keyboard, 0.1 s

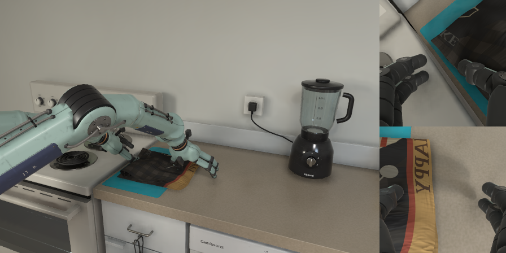R 33 536 1068, 35 78 51, 89 -12 -44, 130, tips 0 -78 176, 15 75 178, -15 75 178. L -247 533 1208, 48 62 62, 58 31 -75, 50, tips 0 37 177, 15 -35 178, -15 -36 178. Camera 569, 0 32 95, 100 -1 0

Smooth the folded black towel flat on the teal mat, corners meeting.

R> x5 L> r1 x1
